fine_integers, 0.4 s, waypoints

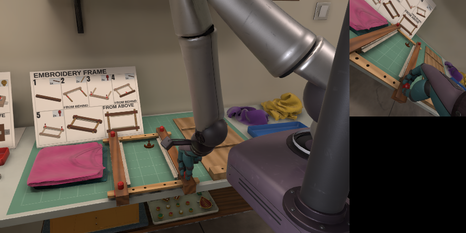R 367 149 51, 3 0 -100, 99 -11 3, 9, tips 14 35 125, 24 57 125, 7 61 125, -10 43 56, -22 42 51. Base. Camera -244 441 538, 85 -35 -40, -37 -93 2
36740,14857,5059,23257,20896,334,876,1407,3531,12469,2375,5737,12494,688,6077,12513,-1019,4269,5615,-2186,4184,5099,0,0,0

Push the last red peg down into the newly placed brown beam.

36729,14948,4492,23261,20900,345,0,1375,5232,11873,2255,5247,12314,515,4841,11947,-1056,4218,5570,-2145,4183,5093,-8,-5,0
